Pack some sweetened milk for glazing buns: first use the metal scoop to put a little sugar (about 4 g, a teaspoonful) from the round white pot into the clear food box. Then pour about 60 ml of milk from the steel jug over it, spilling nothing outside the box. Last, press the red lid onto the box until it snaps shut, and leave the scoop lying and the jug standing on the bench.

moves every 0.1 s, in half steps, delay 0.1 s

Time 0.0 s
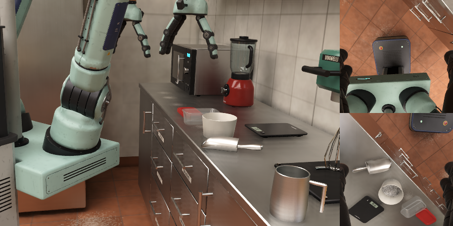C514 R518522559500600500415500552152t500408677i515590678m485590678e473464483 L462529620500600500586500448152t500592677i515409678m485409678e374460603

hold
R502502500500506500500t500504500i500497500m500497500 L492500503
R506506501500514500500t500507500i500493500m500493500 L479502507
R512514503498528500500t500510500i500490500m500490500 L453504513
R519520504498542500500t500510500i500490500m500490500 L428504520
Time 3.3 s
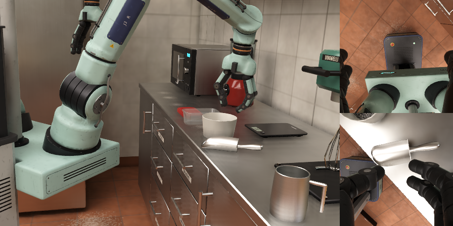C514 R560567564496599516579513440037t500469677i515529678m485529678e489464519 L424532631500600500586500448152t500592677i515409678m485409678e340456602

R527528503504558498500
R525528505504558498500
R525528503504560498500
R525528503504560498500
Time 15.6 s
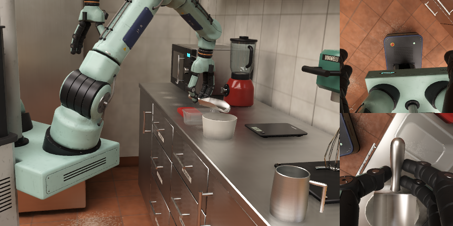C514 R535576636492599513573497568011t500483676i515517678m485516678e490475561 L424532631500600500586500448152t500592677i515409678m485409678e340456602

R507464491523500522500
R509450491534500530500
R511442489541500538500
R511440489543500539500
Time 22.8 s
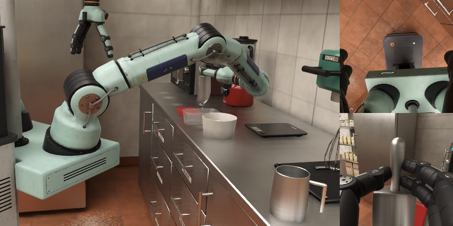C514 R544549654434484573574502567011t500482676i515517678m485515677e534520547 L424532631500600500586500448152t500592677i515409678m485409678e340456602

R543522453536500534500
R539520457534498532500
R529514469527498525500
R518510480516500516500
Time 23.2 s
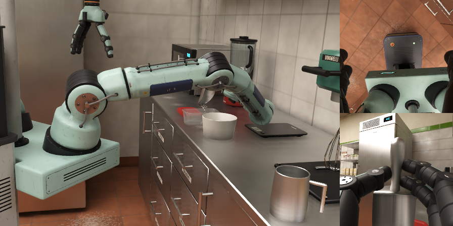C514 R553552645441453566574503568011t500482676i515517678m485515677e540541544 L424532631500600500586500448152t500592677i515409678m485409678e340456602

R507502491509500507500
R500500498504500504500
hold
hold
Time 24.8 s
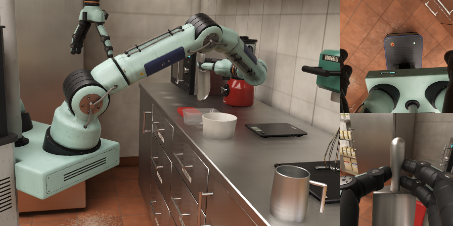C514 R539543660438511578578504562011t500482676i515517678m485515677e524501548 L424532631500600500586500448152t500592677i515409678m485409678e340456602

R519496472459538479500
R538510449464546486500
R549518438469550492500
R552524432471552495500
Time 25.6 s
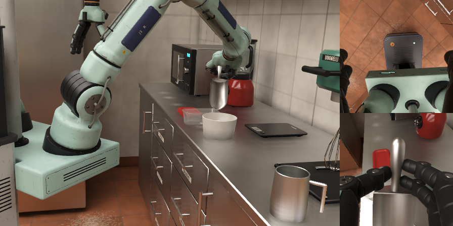C514 R558551636500555583599511492011t500482676i515517678m485515677e499470527 L424532631500600500586500448152t500592677i515409678m485409678e340456602

R533522440477544507500
R528520444479542508500
R522518449481538508500
R521516453483536510500
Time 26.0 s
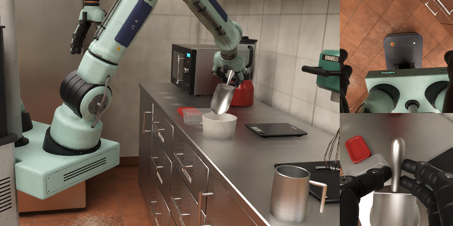C514 R565555623521567571591513460011t500482676i515517678m485515677e492465523 L424532631500600500586500448152t500592677i515409678m485409678e340456602

R519516454483534510500
R517516454483534512500
R517518454485534512500
R516518450485538514500
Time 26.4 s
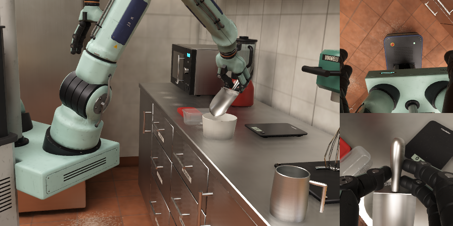C514 R569559612531576557576515437011t500482676i515517678m485515677e487463524 L424532631500600500586500448152t500592677i515409678m485409678e340456602

R516520446486540516500e477492531
R515520440486542520500
R512524434486546522500
R512526426487552524500
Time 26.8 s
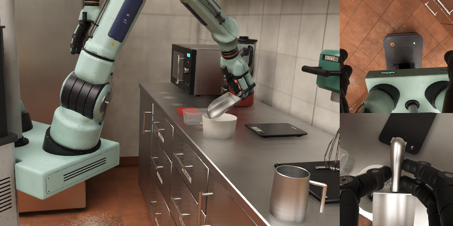C514 R573564598535585539551518416011t500482676i515517678m485515677e483462529 L424532631500600500586500448152t500592677i515409678m485409678e340456602

R509526422489554527500
R507526421493552527500
R505526419495552527500
R502528417497552529500
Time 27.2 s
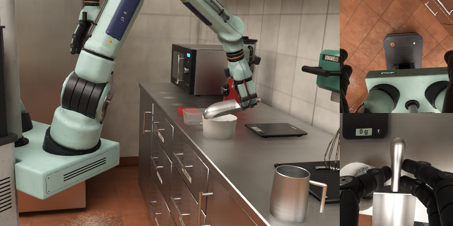C514 R574570581529593522510520403011t500482676i515517678m485515677e482462536 L424532631500600500586500448152t500592677i515409678m485409678e340456602

R501538421497550529500
R500550432499544524500
R499570456500528516500
R499584478499514508500t500520492i500481492
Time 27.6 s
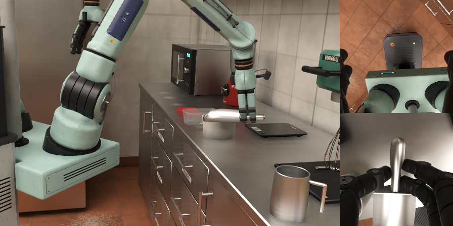C514 R574581567518597514477518404011t500482676i515517678m485515677e488466541 L424532631500600500586500448152t500592677i515409678m485409678e340456602

R499588492
R500582498
R498564500
R498542500
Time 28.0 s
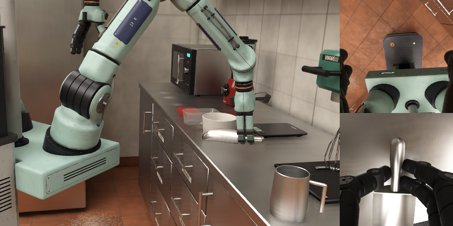C514 R574599565517598513475517405011t500482676i515517678m485515677e496472547 L424532631500600500586500448152t500592677i515409678m485409678e340456602

R498524500
R500514500
hold
R500500500
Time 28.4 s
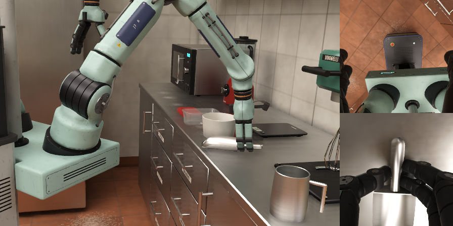C514 R574603566518598513475517405011t500482676i515517678m485515677e498474548 L424532631500600500586500448152t500592677i515409678m485409678e340456602

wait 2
Rt500515494i500487495m500487495
Rt500504499i500496499m500496499
Rt500499500i500501500m500501500
hold
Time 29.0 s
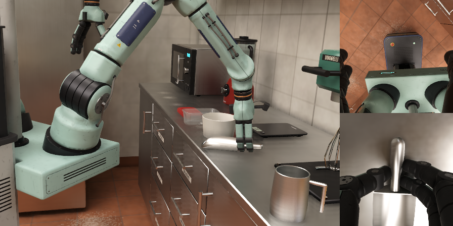C514 R574603566518598513475517405013t500481677i515518678m485516678e498474548 L424532631500600500586500448152t500592677i515409678m485409678e340456602

Rt500500499m500501499
Rt500500499i500501499
Rt500497500i500503500m500503500
Rt500493500i500507500m500508500
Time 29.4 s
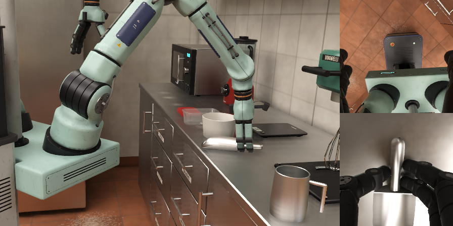C514 R574602566518598513475517405016t500479676i515519678m485518677e498474548 L424532631500600500586500448152t500592677i515409678m485409678e340456602

Rt500489500i500510500m500511500
Rt500492500
hold
hold
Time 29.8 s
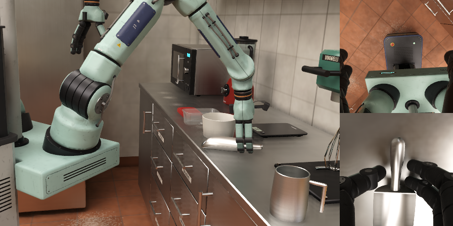C514 R574602566518598513475517405036t500470676i515529678m485528678e498474548 L424532631500600500586500448152t500592677i515409678m485409678e340456602

hold
hold
R500486500t500497500i500502500m500503500 L488500503
R500468500t500494500i500506500m500507500 L471502509
R498440500t500491500i500509500m500510500 L446504516
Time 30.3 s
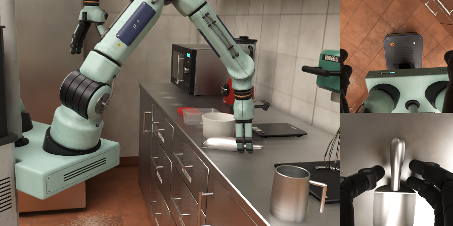C514 R575601565517598513475517405040t500468677i515530678m485530678e496473547 L423532631500600500586500448152t500592677i515409678m485409678e338456602

R498416498t500490500i500511500m500511500 L424504521
R498402486t500489500i500511500m500511500 L410504525
R496404468498500504500t500488500i500512500m500512500 L404506527
R492428434497500508500t500488500i500512500m500512500 L405506529
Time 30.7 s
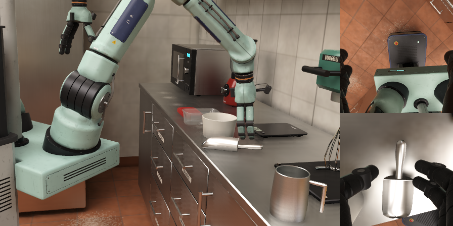C514 R574582563518598513475518405064t500456677i515543678m485543678e488465540 L406533636501600500586499448152t500592677i515409678m485409678e323458599

R489456407497500510500t500488500i500512500m500512500 L405506529
R489480389497500512500t500489500i500512500m500512500 L404506527
R490492380497500512500t500489500i500512500m500512500 L404506527
R492496380497500512500t500489500i500512500m500512500 L409506529
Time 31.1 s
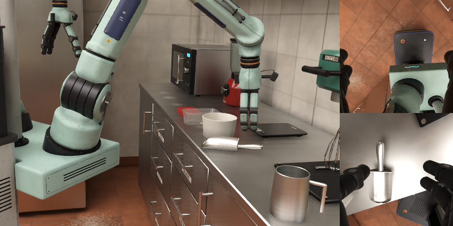C514 R572574543510599512474514405093t500441677i515557678m485557678e487463526 L385535642501600500586499448152t500592677i515409678m485409678e308462594

R496498382497500512500t500491500i500509500m500509500 L418504526
R501498383497500512500 L440504517
R503498387497500512500 L463502512e479510494
R508498394497498512500e541524507 L485500506
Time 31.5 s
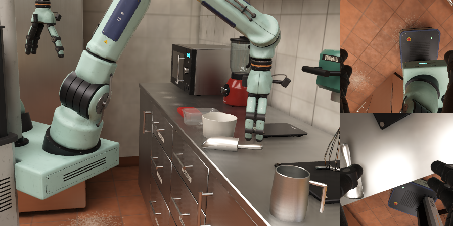C514 R571573518502599511473511404113t500431677i515567678m485567678e492465521 L369536646501600500586499448152t500592677i515409678m485409678e300465590

R509498402497498510500e548528511
R511498408497500510500e549530504
R514498410497500510500 L500500500
R516498410497500510500e558544497
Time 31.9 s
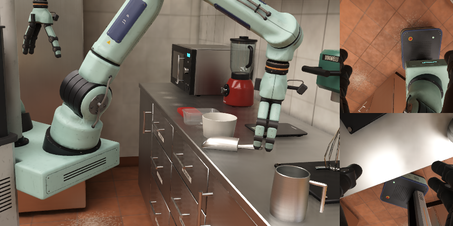C514 R573573496494599509473507404114t500431677i515567678m485568678e503472522 L368536647500600500586500448152t500592677i515409678m485409678e300465590

R519498403497500510500e571562508
R524498395497500510500e588582508
R528498396497500510500e590594492
R529500402497500510500e579596471
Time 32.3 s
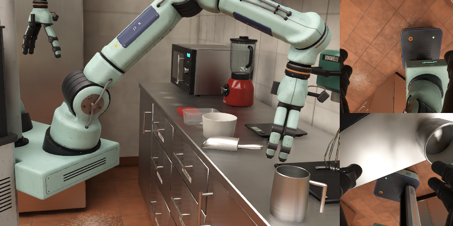C514 R578572475486599507473503404114t500431677i515568678m485568678e520489521 L368536647500600500586500448152t500592677i515409678m485409678e300465590

R523500419497500508500e558580459
R516500444e534550460
R508498467498500502500
hold
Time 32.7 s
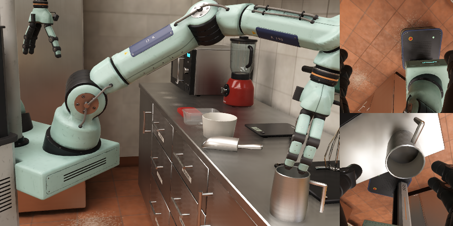C514 R582572460480598506473500404114t500431677i515568678m485568678e529501513 L368536647500600500586500448152t500592677i515409678m485409678e300465590

R502498498
hold
hold
R498510500
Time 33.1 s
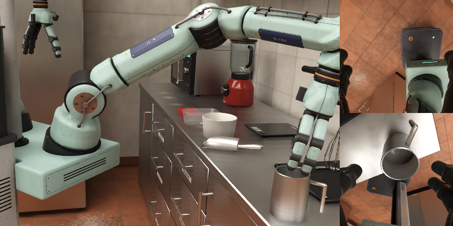C514 R582572459480598506473500404114t500431677i515568678m485568678e529501513 L368536647500600500586500448152t500592677i515409678m485409678e300465590

R496522498
R492540499
R490554497
R490562499
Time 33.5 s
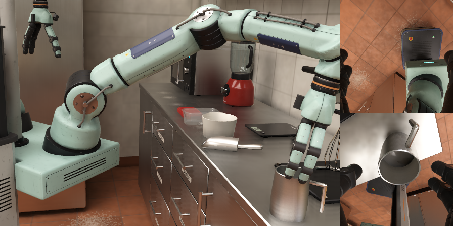C514 R581580458480598506473500404114t500431677i515568678m485568678e530503515 L368536647500600500586500448152t500592677i515409678m485409678e300465590

R492560499
R496550498
R498540498
R500526500
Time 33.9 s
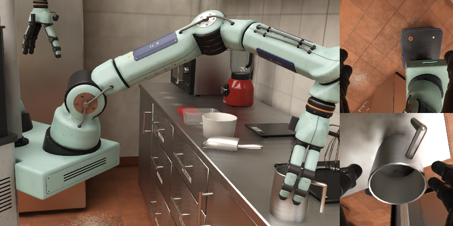C514 R580591458480598506473500404114t500431677i515568678m485568678e532507516 L368536647500600500586500448152t500592677i515409678m485409678e300465590

R498516500
hold
hold
hold
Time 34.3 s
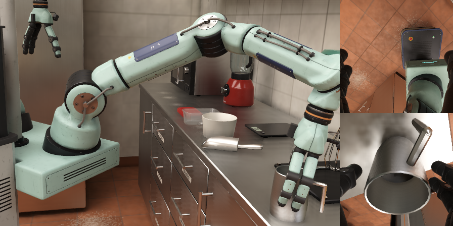C514 R580593458480598506473500404114t500431677i515567678m485568678e533508517 L368536647500600500586500448152t500592677i515409678m485409678e300465590

Rt500505500i500497500m500496500
Rt500507500i500495500m500495500
Rt500506500m500494500
Rt500502500i500495500m500494500
Ri500495500m500494500
Rt500501500i500495500m500494500
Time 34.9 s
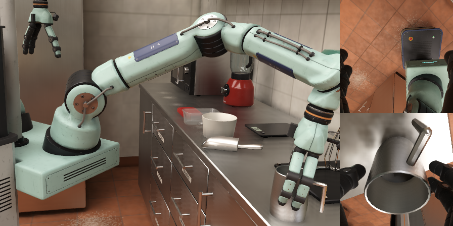C514 R580593458480598505473500404102t500437677i515562678m485561678e533507517 L368536647500600500586500448152t500592677i515409678m485409678e300465590

Rt500502500i500495500m500494500
Rt500504500i500495500m500495500
Rt500504500i500495500m500495500
Rt500504500i500495500m500495500
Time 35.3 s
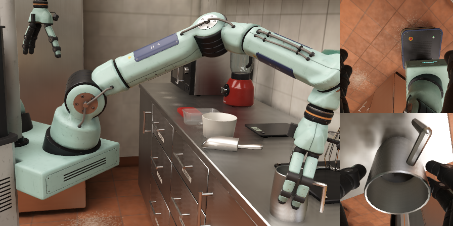C514 R580593458480598505473500404093t500439677i515556678m485554678e533507517 L368536647500600500586500448152t500592677i515409678m485409678e300465590

Rt500504500i500495500m500495500
Ri500495500m500495500
Rt500504500i500495500m500495500
Rt500505500i500495500m500495500
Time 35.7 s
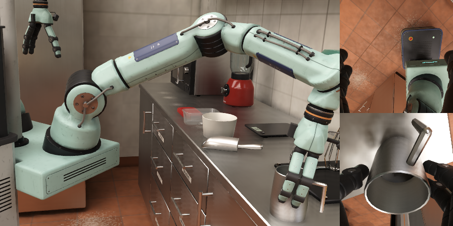C514 R579593458480598505473500404084t500443677i515551678m485549678e533507517 L368536647500600500586500448152t500592677i515409678m485409678e300465590

Rt500505500i500500499m500500501
Rt500505500i500501500m500501500
Ri500496500m500496500
R500500500t500513498i500487499m500488498
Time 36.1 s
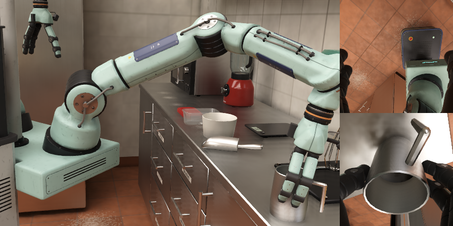C514 R580593458480598506473500404079t500448677i515550678m485548678e533507517 L368536647500600500586500448152t500592677i515409678m485409678e300465590

Rt500521497i500480498m500481497
Rt500524496i500480497m500480497
Rt500525496i500478497m500479497
hold
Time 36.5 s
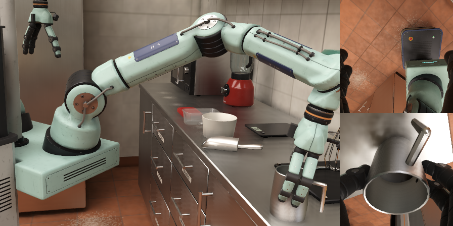C514 R579593458480598505473500404075t500449676i515547678m485545678e533507517 L368536647500600500586500448152t500592677i515409678m485409678e300465590

hold
R500492500t500526496i500479497
R500484500
R500468500
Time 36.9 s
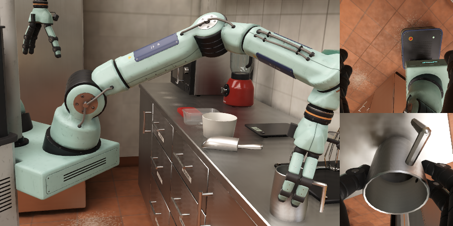C514 R580593458480598505473500404074t500449676i515547678m485545678e532507517 L368536647500600500586500448152t500592677i515409678m485409678e300465590

R500454500e492484499
R500434500e488478497
R498424504
R494418515500498500500
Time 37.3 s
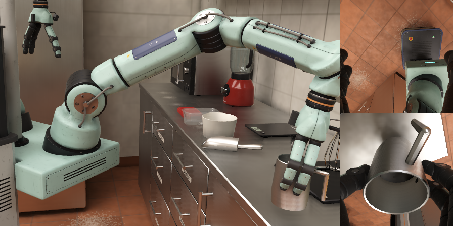C514 R580582458480598505473500404074t500449676i515547678m485545678e530502516 L368536647500600500586500448152t500592677i515409678m485409678e300465590

R485422530500498498500
R476442555500496498500e449428530
R468464574500494498500e429412530
R464480585498492496500e416408522
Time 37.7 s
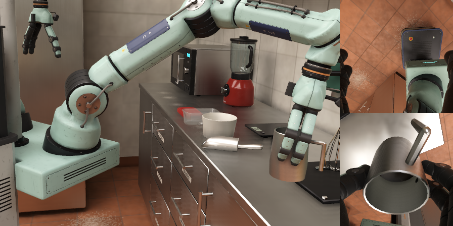C514 R576568467482598504475500403074t500449676i515547678m485545678e519487521 L368536647500600500586500448152t500592677i515409678m485409678e300465590

R462490589498492496500e410416506
R462496593498492496500e408424485
R463496597498492496500e407430462
R461496601500490496500e413442444
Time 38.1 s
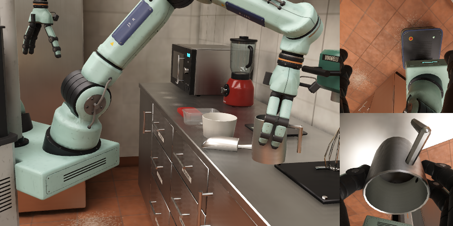C514 R568567486485599501481498402074t500449676i515547678m485545678e498469519 L368536647500600500586500448152t500592677i515409678m485409678e300465590

R462494605500490496500e425458440
R466494605500492496500e440474449
R468494604500492496500
R468496604500490496500
